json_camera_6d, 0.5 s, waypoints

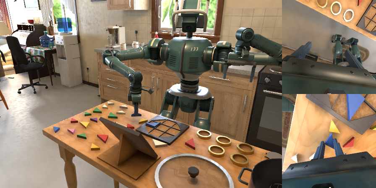R -28 106 1214, 1 93 36, 9 36 -93, 28. L 479 -80 1049, 1 93 36, -89 -16 43, 110. Base. Camera 590, -1 -93 -36
{"right": {"position": [-0.028, 0.106, 1.214], "rotation": [0.996, -0.039, 0.082, 0.090, 0.356, -0.930], "gripper": 0.028}, "left": {"position": [0.479, -0.080, 1.049], "rotation": [-0.463, 0.322, -0.825, -0.886, -0.161, 0.434], "gripper": 0.110}, "base": [0.000, 0.000, 0.000]}

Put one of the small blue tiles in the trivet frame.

{"right": {"position": [0.007, 0.115, 1.191], "rotation": [0.868, 0.175, -0.465, -0.497, 0.317, -0.808], "gripper": 0.026}, "left": {"position": [0.479, -0.080, 1.049], "rotation": [-0.464, 0.323, -0.825, -0.886, -0.162, 0.435], "gripper": 0.110}, "base": [0.000, 0.000, 0.000]}
